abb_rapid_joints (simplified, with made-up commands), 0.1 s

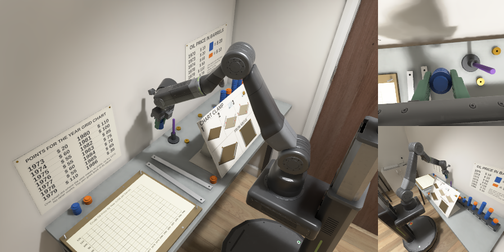R joints -17 43 75 -5 47 20, 669 101 163, 26 1 -97, 1 -100 -1, 33. Torso joints 455. Base. Camera -81 882 1011, 46 -63 -62, -80 -60 1
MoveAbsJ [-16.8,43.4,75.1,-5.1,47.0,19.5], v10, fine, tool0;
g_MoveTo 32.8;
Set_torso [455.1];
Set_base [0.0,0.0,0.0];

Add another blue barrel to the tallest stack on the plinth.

MoveAbsJ [-11.7,40.8,76.9,-3.6,47.6,13.6], v400, fine, tool0;
g_MoveTo 0.5;
Set_base [0.1,-0.1,0.0];
